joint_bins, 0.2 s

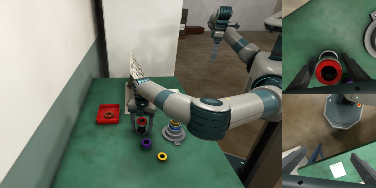R joints 118 38 -68 130 -47 103 -78, 338 -155 273, 0 0 -100, 0 100 0, 128. L joints 110 60 -116 101 98 -80 136, 585 413 15, 0 0 -100, -99 -13 0, 77. Torso joints 605. Base. Camera 321 998 616, 36 -78 -51, -90 -43 1

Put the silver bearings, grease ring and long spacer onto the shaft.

128 128 128 128 128 128 128 255 128 127 128 127 128 127 128 74 128 128 128 128
